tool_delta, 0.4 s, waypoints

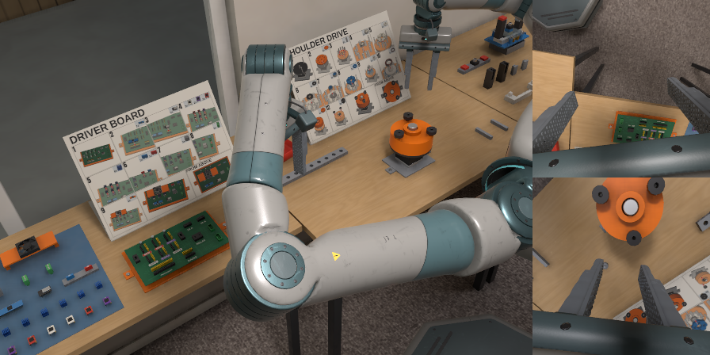R 365 833 1294, 0 100 1, -97 -1 24, 50. L -31 689 745, 0 100 0, -63 0 -78, 128. Base. Camera 1046, -5 66 75, 100 8 0

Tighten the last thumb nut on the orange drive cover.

R481491477500500500500 L500500500
